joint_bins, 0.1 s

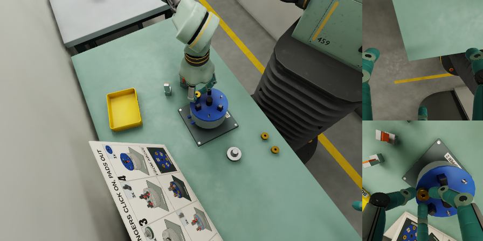R joints 102 48 -90 110 -119 118 119, 457 -235 139, 0 0 -100, 11 99 0, 24, tips 0 -19 147, 17 10 146, -17 10 147. L joints 121 50 -105 95 -111 120 -86, 487 304 217, 0 0 -100, 0 -100 0, 142, tips 0 82 147, 71 -41 147, -71 -41 147. Torso joints 280. Base. Camera 731 3 689, -28 -34 -90, -68 73 -6

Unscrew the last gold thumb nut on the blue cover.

125 128 133 128 124 133 161 26 128 128 128 128 128 128 128 128 128 128 128 128 128 128 128 128 255 128 128 128 128 128 128 128 128 128 128 128 128 128
